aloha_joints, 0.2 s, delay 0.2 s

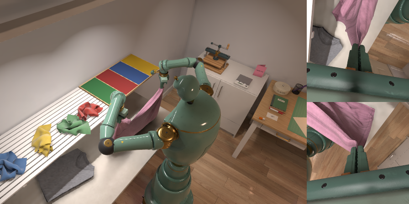R joints 103 57 -88 120 139 -118 57, 388 -244 1175, 1 -1 -100, 73 -69 1, 2. L joints 102 59 -79 121 150 -130 32, 374 259 1214, 1 0 -100, -98 -20 -1, 2. Torso joints 435. Base. Camera -282 897 2302, 38 -60 -70, -80 -60 8
[1.781, 1.033, -1.381, 2.107, 2.614, -2.263, 0.555, 0.02, 1.798, 0.990, -1.544, 2.091, 2.418, -2.058, 0.989, 0.02, 0.435, 0.000, 0.000, 0.000]

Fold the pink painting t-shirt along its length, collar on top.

[1.761, 1.024, -1.404, 2.084, 2.581, -2.236, 0.520, 0.02, 1.776, 0.978, -1.563, 2.064, 2.394, -2.036, 0.960, 0.02, 0.482, 0.000, 0.000, 0.000]
